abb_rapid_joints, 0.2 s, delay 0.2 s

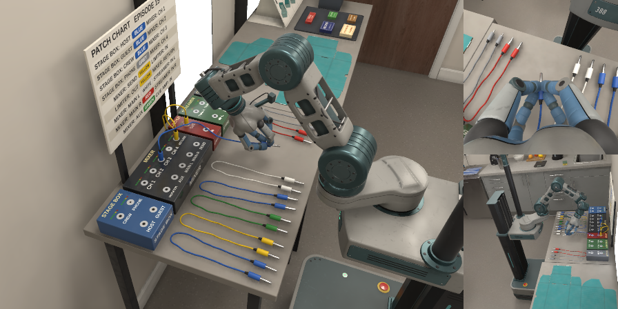R joints -33 40 33 102 54 66 -119, 434 -83 929, -52 -27 -81, 28 84 -46, 9, tips 0 -9 157, 10 0 158, 0 19 156, -19 0 156. Torso joints 587. Base. Camera 215 845 1758, 24 -69 -68, -94 -35 2
MoveAbsJ [-33.2,39.6,33.4,101.8,54.3,66.1,-119.0], vmax, fine, tool0;
g_MoveTo 9.2;
Set_thumb [0.0,-9.2,157.0];
Set_index [10.1,0.0,157.6];
Set_middle [0.0,19.1,156.0];
Set_ring [-18.7,0.0,156.2];
Set_torso [586.9];
Set_base [0.0,0.0,0.0];

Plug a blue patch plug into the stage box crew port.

MoveAbsJ [-43.7,47.7,19.3,104.9,45.7,67.9,-107.4], vmax, fine, tool0;
g_MoveTo 0.0;
Set_thumb [0.0,-3.1,153.8];
Set_index [-0.9,0.0,151.2];
Set_middle [0.0,10.8,152.3];
Set_ring [-11.3,0.0,153.0];
Set_base [0.2,0.0,0.0];
